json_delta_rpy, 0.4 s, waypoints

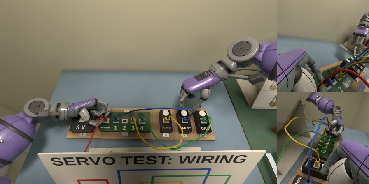R 323 -182 925, -41 4 -91, 3 100 3, 14, tips 16 27 124, 15 68 125, 6 44 74, -10 40 66. L 295 122 873, -46 -76 -46, -86 51 1, 2, tips 17 -34 106, 19 -57 108, 6 -44 65, -10 -42 57. Base. Head 0 59. Camera 137 0 1340, 52 0 -86, 0 -100 0

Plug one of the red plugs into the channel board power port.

{"right": {"position": {"x": -0.1, "y": 0.1, "z": -0.3}, "thumb": {"thumb_x": 0.7, "thumb_y": -0.2, "thumb_z": 0.0}, "index": {"index_x": -0.2, "index_y": -0.1, "index_z": -0.2}, "middle": {"middle_x": -0.1, "middle_y": 0.2, "middle_z": -0.4}, "ring": {"ring_x": 0.0, "ring_y": 0.1, "ring_z": -0.1}}, "left": {"position": {"x": 0.4, "y": 0.7, "z": -5.4}, "rotation": {"roll": 4.8, "pitch": -2.7, "yaw": -0.1}, "grip": 0.00, "thumb": {"thumb_x": 1.4, "thumb_y": -4.4, "thumb_z": -2.0}, "index": {"index_x": 1.0, "index_y": 5.6, "index_z": -3.1}, "middle": {"middle_x": 0.0, "middle_y": 0.0, "middle_z": 0.1}, "ring": {"ring_x": 0.0, "ring_y": 0.0, "ring_z": 0.1}}, "base": {"forward": -0.1, "left": 0.0, "turn_left": 0.0}}
